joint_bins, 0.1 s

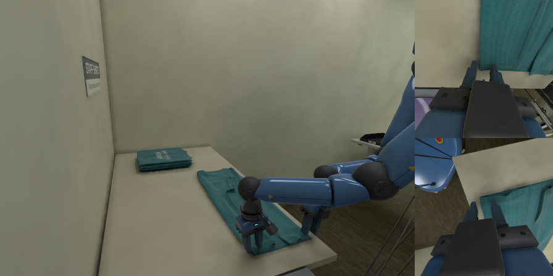R joints -47 10 79 0 -82 -92, 388 112 30, 9 10 -99, 66 74 13, 32. L joints 12 26 56 5 -89 -54, 550 295 30, -10 -11 -99, -66 -74 14, 32. Torso joints 756. Base. Camera 416 899 571, 45 -85 -27, -88 -47 3

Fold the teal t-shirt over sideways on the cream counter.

128 129 125 128 131 128 88 128 129 123 128 131 128 87 128 128 128 128
